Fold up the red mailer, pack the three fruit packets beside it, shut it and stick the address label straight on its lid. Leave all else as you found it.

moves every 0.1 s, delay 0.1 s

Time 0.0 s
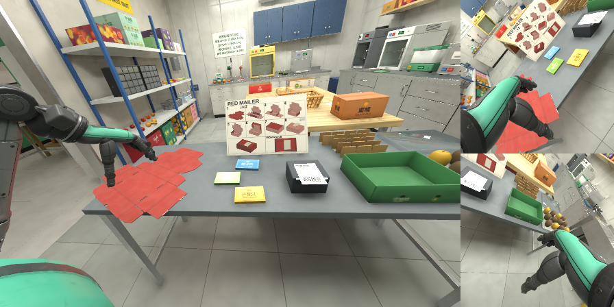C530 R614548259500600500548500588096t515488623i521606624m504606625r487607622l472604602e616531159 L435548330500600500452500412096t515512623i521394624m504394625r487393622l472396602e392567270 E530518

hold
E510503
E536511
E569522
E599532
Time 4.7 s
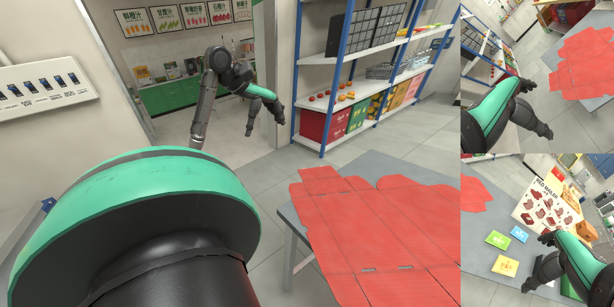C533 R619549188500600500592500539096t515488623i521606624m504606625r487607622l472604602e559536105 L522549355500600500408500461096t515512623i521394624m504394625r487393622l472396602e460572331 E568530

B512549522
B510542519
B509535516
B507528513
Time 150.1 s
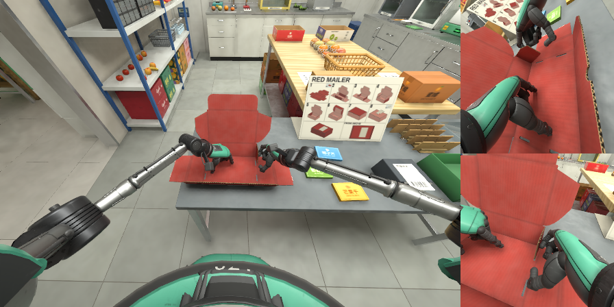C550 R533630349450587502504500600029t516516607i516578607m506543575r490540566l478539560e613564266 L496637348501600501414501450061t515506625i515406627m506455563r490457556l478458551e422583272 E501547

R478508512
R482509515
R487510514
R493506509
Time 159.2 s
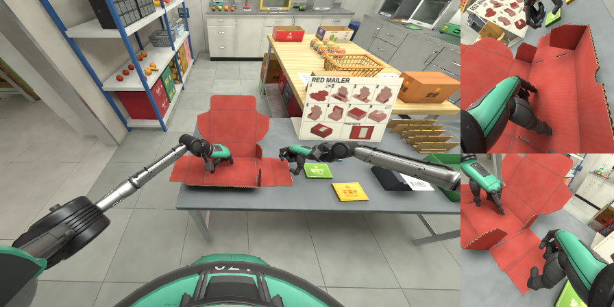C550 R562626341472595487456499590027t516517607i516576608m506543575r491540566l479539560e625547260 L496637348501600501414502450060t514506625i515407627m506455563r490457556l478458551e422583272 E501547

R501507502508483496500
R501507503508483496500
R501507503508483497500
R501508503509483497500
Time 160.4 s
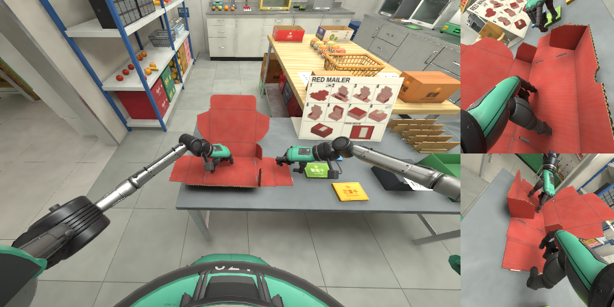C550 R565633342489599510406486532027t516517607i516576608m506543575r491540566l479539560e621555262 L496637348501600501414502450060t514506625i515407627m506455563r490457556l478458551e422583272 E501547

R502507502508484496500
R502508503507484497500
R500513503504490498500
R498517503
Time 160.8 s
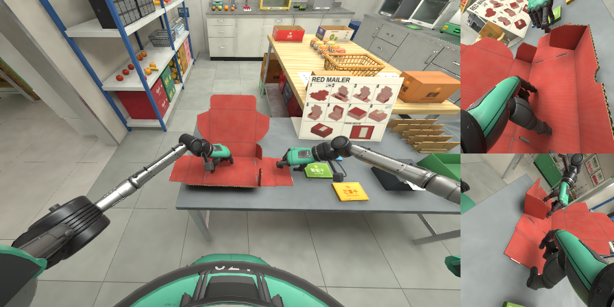C550 R566635343491598520401488510027t516517607i516576608m506543575r491540566l479539560e619557263 L496637348501600501414502450060t514506625i515407627m506455563r490457556l478458551e422583272 E501547

R498514502
R499508503500500500500
R499505503
R499504502
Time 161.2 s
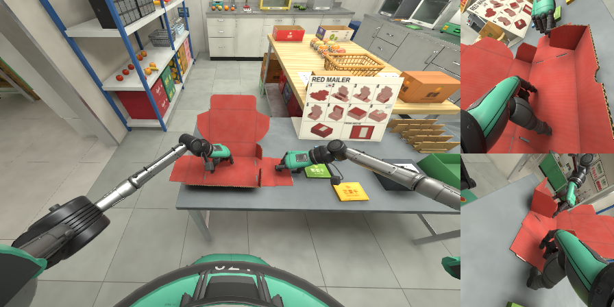C550 R565640343490597522401489504027t516517607i516576608m506543575r491540566l479539560e617560264 L496637348501600501414502450060t514506625i515407627m506455563r490457556l478458551e422583272 E501547

R499503502
hold
R500502502
Rt499500500
hold
R500502503
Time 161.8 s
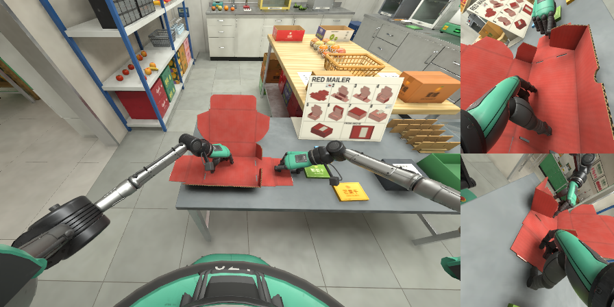C550 R565641343491597522401489504027t516518607i516576608m506543575r491540566l479539560e617560264 L496637348501600501414502450060t514506625i515407627m506455563r490457556l478458551e422583272 E501547

hold
R499503503
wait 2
R498503503
R496503503t500499500
R495503502
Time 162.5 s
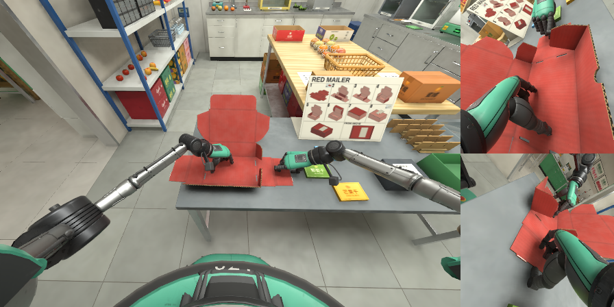C550 R565641343491597522401490504027t515517607i516576608m506543575r491540566l479539560e616560265 L496637348501600501414502450060t514506625i515407627m506455563r490457556l478458551e422583272 E501547

R496503502t501500500
R496503502
R496503502t502501499
hold
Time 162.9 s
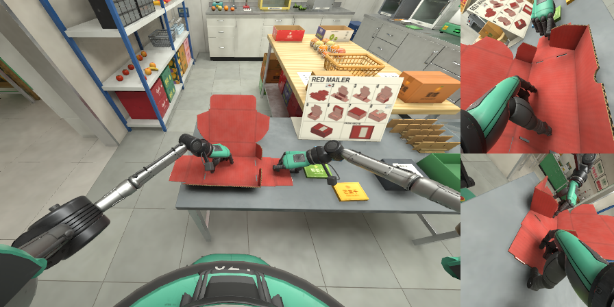C550 R563641344491597522401490504029t516516607i516576608m506543575r491540566l479539560e616561265 L496637348501600501414502450060t514506625i515407627m506455563r490457556l478458551e422583272 E501547

hold
R495501501
R494499501
R494496501t501502499
R494493501
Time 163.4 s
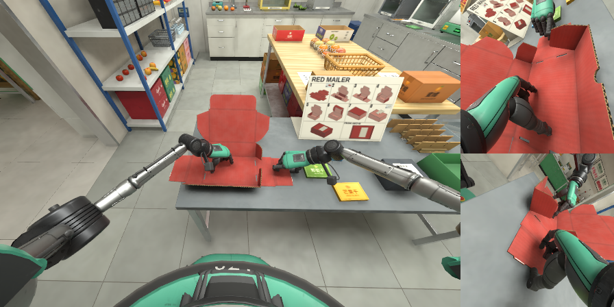C550 R563640343491597522401490504029t516515607i516576608m506543575r491540566l479539560e616560265 L496637348501600501414502450060t514506625i515407627m506455563r490457556l478458551e422583272 E501547

R494492501t501503498
R494492501t501504498
R497496501499500502500e502496500
R501500501499500505500t501504497
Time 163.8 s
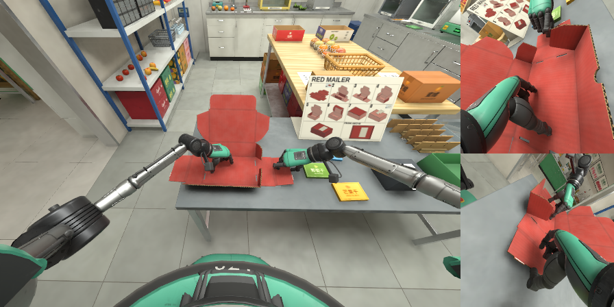C550 R563637343491597522401490504029t516515607i516576608m506543575r491540566l479539560e617559264 L496637348501600501414502450060t514506625i515407627m506455563r490457556l478458551e421583272 E501547

R504505501497499507500
R505508501495498509500t501503498
R504509502494499509500t500501499
R502509502495499508500
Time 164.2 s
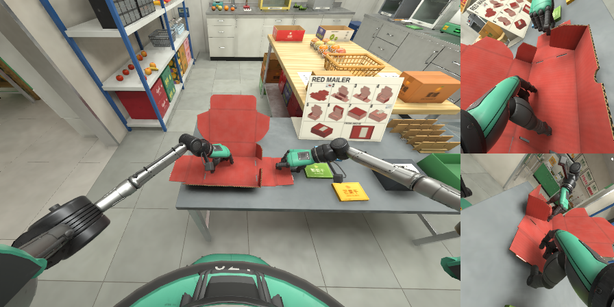C550 R565638343480596517402479503024t517520605i516576608m506543575r491540566l479539560e616561265 L496637348501600501414502450060t514506625i515407627m506455563r490457556l478458551e422583272 E501547

R498506503497499505500t499498501
R497504503t499497501
R497502503t499497501
R497503502t499497501
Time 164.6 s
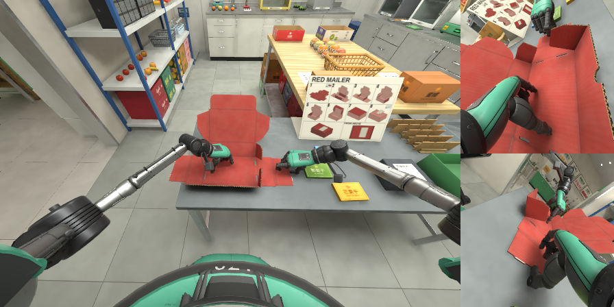C550 R564640343474595514404473504026t517519606i516576608m506543575r491540566l479539560e613564267 L496637348501600501414502450060t514506625i515407627m506455563r490457556l478458551e422583272 E501547

R497503503
R497504503
hold
hold
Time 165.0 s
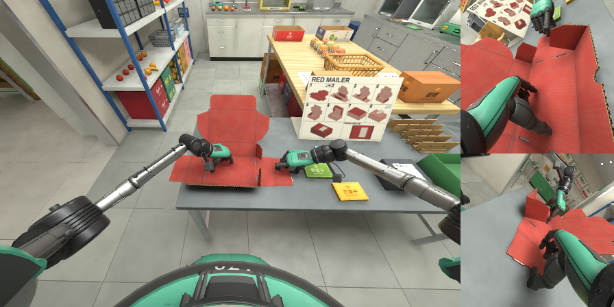C550 R563639343474596514404473504028t516517607i516576608m506543575r491540566l479539560e613564267 L496637348501600501414502450060t514506625i515407627m506455563r490457556l478458551e422583273 E501547

hold
R502504502501501496500
R504504502503501492500
R504505502502501491500
R501504502501500493500
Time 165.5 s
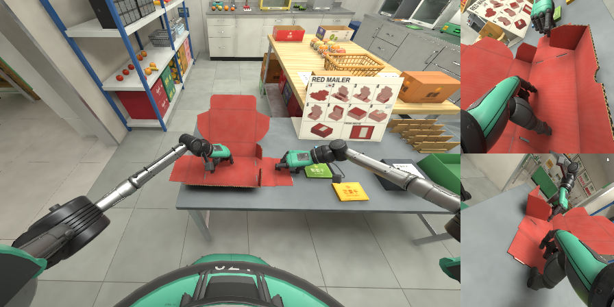C550 R564640343480597517402479504028t516517607i516576608m506543575r491540566l479539560e615562266 L496637348501600501414502450060t514506625i515407627m506455563r490457556l478458551e422583272 E501547

R500504503501500493500t500501500
R500504502501500493500
hold
Rt501500500
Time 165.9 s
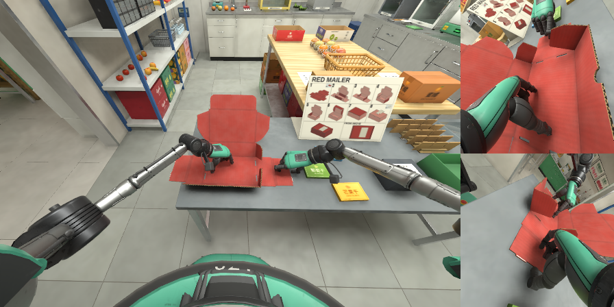C550 R565641343491598519401490504027t515517607i516576608m506543575r491540566l479539560e616560266 L496637348501600501414502450060t514506625i515407627m506455563r490457556l478458551e422583272 E501547

R500502503
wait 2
R498502502
R496503502499500500500
R495503502
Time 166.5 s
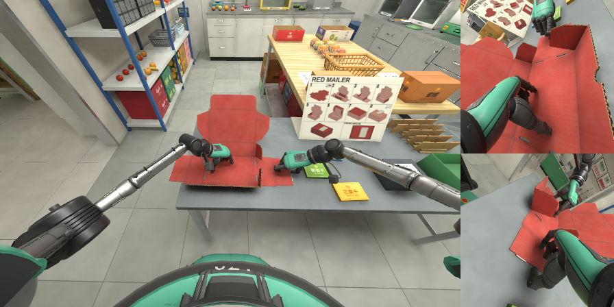C550 R565641343492598519401491504027t516517607i516576608m506543575r491540566l479539560e616560266 L496637348501600501414502450060t514506625i515407627m506455563r490457556l478458551e422583272 E501547

R496503502
R496503502
R495503502
hold
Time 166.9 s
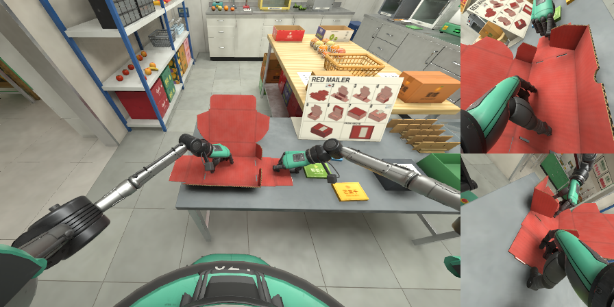C550 R564641343492598518400491504028t516517607i516576608m506543575r491540566l479539560e615560266 L496637348501600501414502450060t514506625i515407627m506455563r490457556l478458551e422583272 E501547

Rt500501499
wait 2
R496502502502500504500
R496501502503500508500t500502499
R496501502503500509500
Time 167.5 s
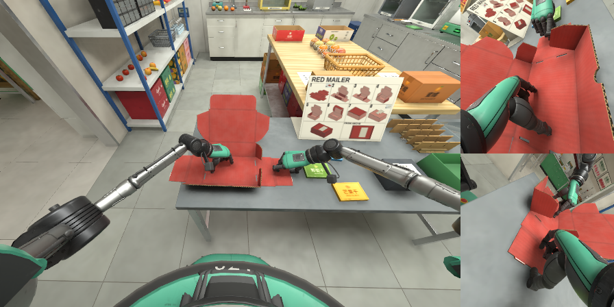C550 R563641343491598520401490504029t516516607i516576608m506543575r491540566l479539560e616561266 L496637348501600501414502450060t514506625i515407627m506455563r490457556l478458551e422583272 E501547

R495501502503500508500e500503497
R494499502t500503499e501500499
R494497502
R493494502
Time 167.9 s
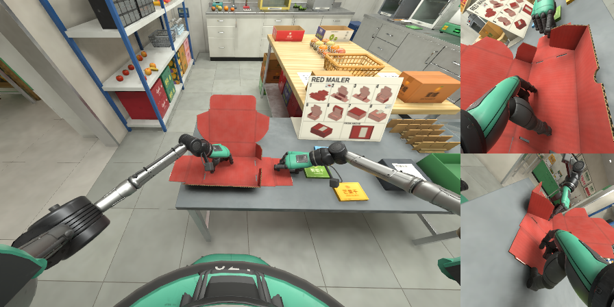C550 R563640343482595524402480504029t516516607i516576608m506543575r491540566l479539560e616561264 L496637348501600501414502450060t514506625i515407627m506455563r490457556l478458551e422583272 E501547

R493491502t499504498
R492489502
R491488502t499505497
R491488503
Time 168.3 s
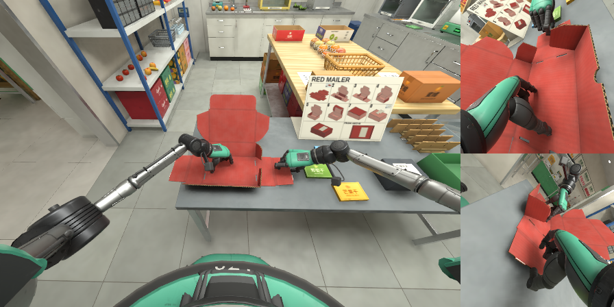C550 R563636343482595524402480504029t516516608i516576608m506543575r491540566l479539560e618560263 L496637348501600501414502450060t514506625i515407627m506455563r490457556l478458551e421583272 E501547

R491489503
R492494503t500504498
Rt500503498
hold
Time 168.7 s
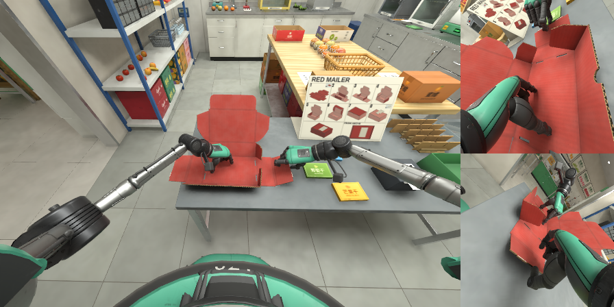C550 R561631343481595524402480504026t516518606i516576608m506543575r491540566l479539560e619558262 L496637348501600501414502450059t514506625i515407627m506455563r490457556l478458551e422583272 E501547

Rt500502499
R494501503t500501499
R490498502501500501500
R485494502503501501500t500500499
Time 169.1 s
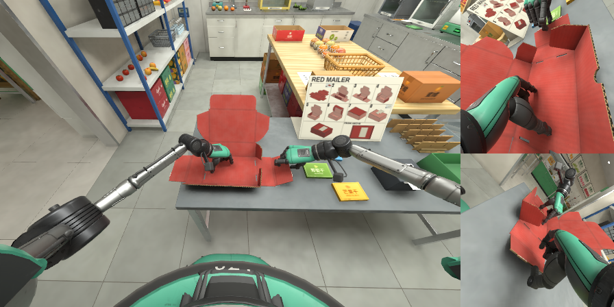C550 R561631343481595524402480504026t516519606i516576608m506543575r491540566l479539560e619558263 L496637348501600501414502450059t514506625i515407627m506455563r490457556l478458551e422583272 E501547

R482492502
R481492503
R480494503
R480496503t500499500
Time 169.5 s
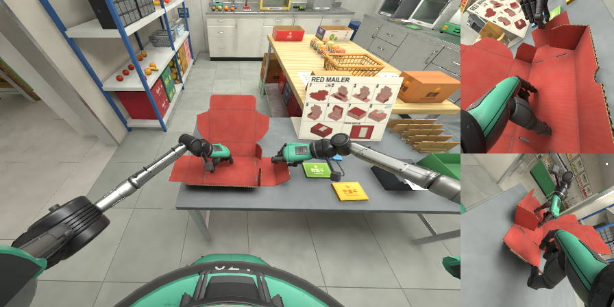C550 R557626344481594527402480505026t516519606i516576608m506543575r491540566l479539560e620556262 L496637348501600501414502450059t514505625i514407627m506455563r490457556l478458551e422583273 E501547

R479499502500500506500
R478503502500500512500
R478506501500499517500
R480508501500499519500t502497501e490521497
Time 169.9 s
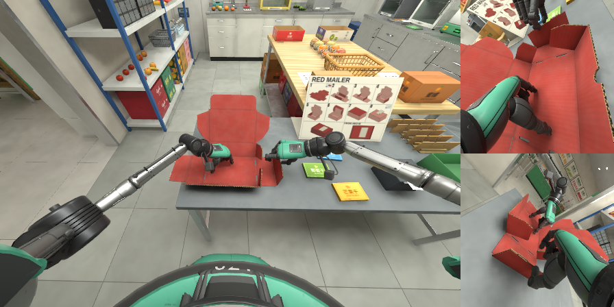C550 R549623344474593528404472504025t515520605i516576608m506543575r491540566l479539560e619558263 L496637348501600501414501450059t514505625i515407627m506455563r490457556l478458551e422583273 E501547

R481506502501500520500
R482505502501500520500t502498500
R484508502501500520500e479532494
R488509503501500517500e477531493
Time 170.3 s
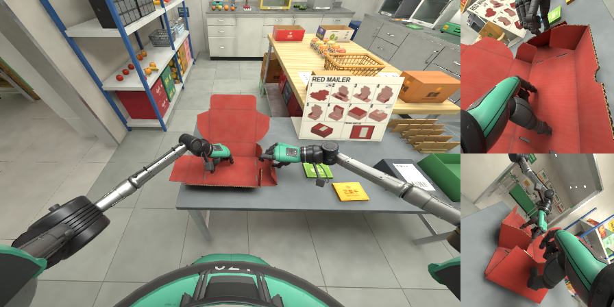C550 R540625343450582528415447503028t516517607i516576608m506543575r491540566l479539560e614567261 L496637348501600501414502450059t514505625i515407627m506455563r490457556l478458551e422583272 E501547

R497505502500501506500e490515494
R506499503499501494500e505496497
R511496504499500487500
R512496504499500486500t499500500
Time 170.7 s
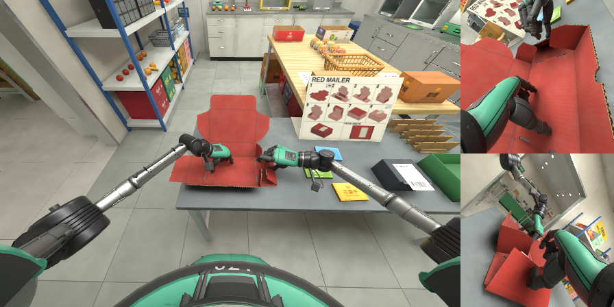C550 R539626343443577529421439504028t517517607i516576608m506543575r491540566l479539560e610574259 L496637348501600501414502450059t514505625i515407627m506455563r490457556l478458551e422583272 E501547

R513499503499500487500
R514502504499500488500
R515503504499500488500
R514503504499500489500
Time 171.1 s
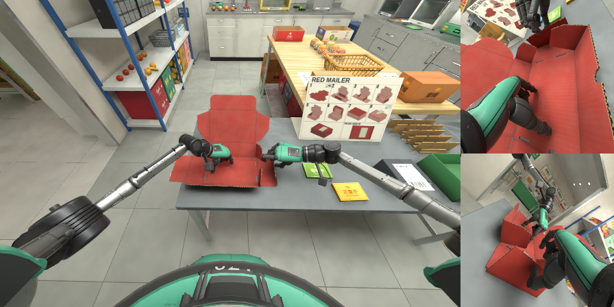C550 R545625343459587528410456504028t516517607i516576608m506543575r491540566l479539560e615567260 L496637348501600501414502450059t514505625i515407627m506455563r490457556l478458551e422583272 E501547

R509503504500500493500
hold
R500502502t499501500
R500501502499500500500
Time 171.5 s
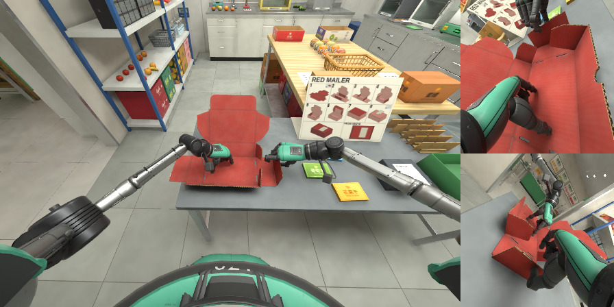C550 R549626344468590528406466504028t516517607i516576608m506543575r491540566l479539560e617564260 L496637348501600501414502450059t514505625i515407627m506455563r490457556l478458551e422583272 E501547

hold
Rt500501499
R500502503t501504500i501497500
R504504502t501505500i501495500
R508506502500500499500t501501500i501495500
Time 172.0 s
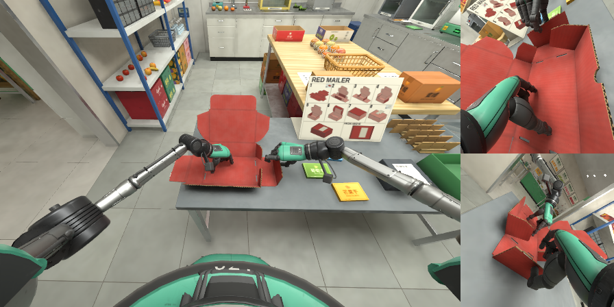C550 R549626344468591528406466504026t516518606i516576608m506543575r491540566l479539560e617564260 L496637348501600501414502450059t514505625i515407627m506455563r490457556l478458551e422583272 E501547

R510507501499500498500t500498500i500495500
R510506501499500498500i500495500
R510506502500500498500i501495500
R509506502i501495500
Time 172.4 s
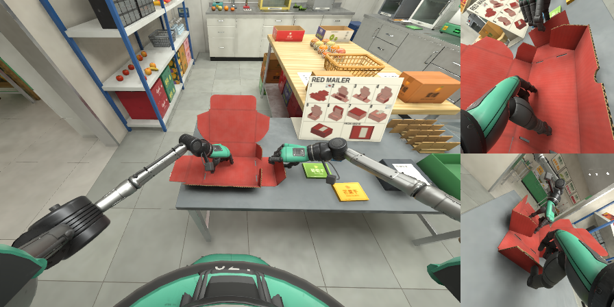C550 R553628343470591527406468504022t516519607i517569608m506543575r491540566l479539560e617564260 L496637348501600501414502450059t514505625i515407627m506455563r490457556l478458551e422583272 E501547

R505504502i500495500
Ri500495500
R500502503i500495500
Ri501495500
